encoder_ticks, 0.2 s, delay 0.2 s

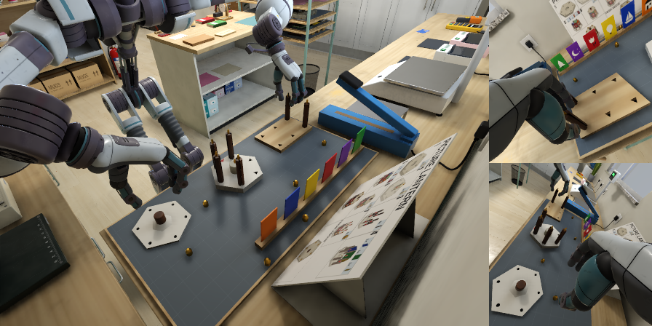R joints 93 57 -51 89 105 -84 -52, 742 -326 214, 0 0 -100, 17 99 0, 62, tips 21 17 153, 30 99 155, 5 99 155. L joints 127 76 -113 134 45 -62 71, 595 302 117, 0 0 -100, -100 -1 0, 36, tips 21 -29 153, 30 -86 154, 6 -86 155. Torso joints 426. Base. Camera 1161 -437 610, -57 49 -66, 70 71 -7
3102,2692,1463,3058,3243,1098,1454,62,21,17,153,30,99,155,5,99,155,3491,2917,765,3572,2565,1343,2860,36,21,-29,153,30,-86,154,6,-86,155,426,0,0,2048

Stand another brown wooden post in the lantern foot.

3102,2692,1463,3058,3243,1098,1454,62,21,17,153,30,98,155,6,99,154,3491,2917,765,3571,2565,1343,2860,24,21,-34,153,30,-78,154,6,-78,155,426,0,0,2048
